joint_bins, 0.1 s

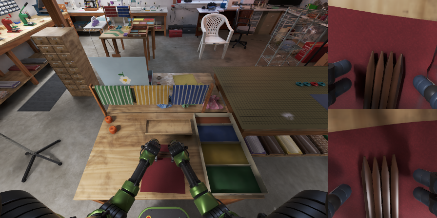R joints -24 -1 89 -19 -52 -150, 494 -72 29, 0 0 -100, -100 0 0, 72, tips 0 -45 145, 12 44 147, -12 43 147. L joints -24 0 88 -19 -52 -149, 499 64 29, -1 0 -100, 100 0 -1, 72, tips 0 45 145, 12 -44 147, -12 -44 147. Torso joints 736. Base. Head 0 48. Camera 112 0 941, 67 0 -74, 0 -100 0

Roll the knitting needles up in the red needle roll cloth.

127 127 129 127 129 129 146 128 128 128 128 128 128 128 128 128 127 127 128 127 128 129 145 128 128 128 128 128 128 128 128 128 128 128 128 128 128 128
